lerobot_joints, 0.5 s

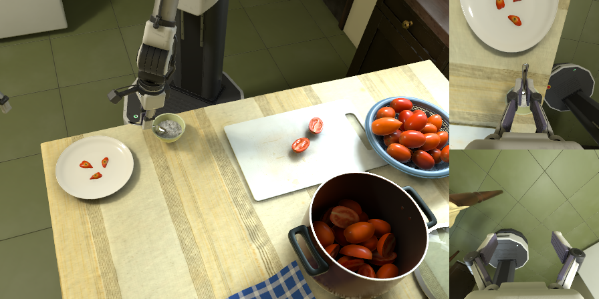R joints 116 0 68 0 -48 0, 679 -249 26, 0 0 -100, 0 -100 0, 96. L joints 138 -6 105 23 -26 -55, 569 192 88, 12 -11 -99, -62 -78 1, 6. Torso joints 543. Camera 1168 637 1001, -55 -20 -81, -43 90 7
{"right_j1.pos": 116.0, "right_j2.pos": 0.0, "right_j3.pos": 67.5, "right_j4.pos": 0.0, "right_j5.pos": -48.4, "right_j6.pos": 0.0, "right_grip.pos": 100, "left_j1.pos": 138.1, "left_j2.pos": -5.6, "left_j3.pos": 105.5, "left_j4.pos": 23.0, "left_j5.pos": -26.4, "left_j6.pos": -54.6, "left_grip.pos": 6, "t1.pos": 542.7}

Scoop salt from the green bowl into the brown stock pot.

{"right_j1.pos": 116.0, "right_j2.pos": 0.0, "right_j3.pos": 67.5, "right_j4.pos": 0.0, "right_j5.pos": -48.4, "right_j6.pos": 0.0, "right_grip.pos": 100, "left_j1.pos": 134.5, "left_j2.pos": -8.0, "left_j3.pos": 100.6, "left_j4.pos": 10.1, "left_j5.pos": -34.2, "left_j6.pos": -41.2, "left_grip.pos": 0, "t1.pos": 542.6}
